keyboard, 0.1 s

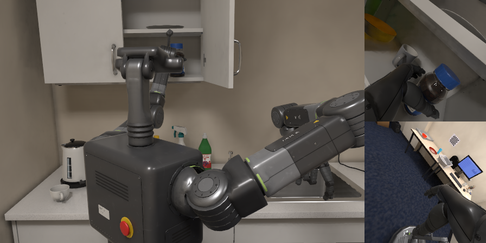R 370 370 825, 0 100 0, 41 0 -91, 91, tips 15 -6 124, 24 100 126, 6 100 126, -10 40 66, -21 39 59. L -39 5 1591, 57 20 80, 82 0 -58, 96, tips 15 13 123, 22 -103 125, 4 -104 126, -12 -104 122, -28 -103 103. Camera 1560, 0 20 98, 100 2 0

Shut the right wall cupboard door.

L> a6 r1 s21 thumb 0 -1 0
